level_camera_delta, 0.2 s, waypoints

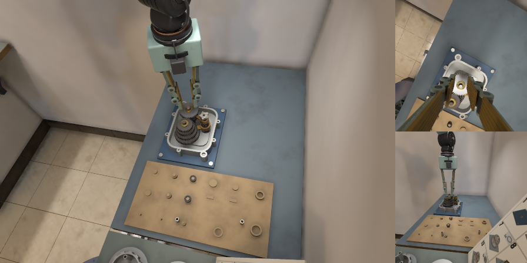R -91 603 494, 0 100 0, 99 0 12, 32. Camera 733, -8 84 53, 100 10 0

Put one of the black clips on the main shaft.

R500490501500500500501
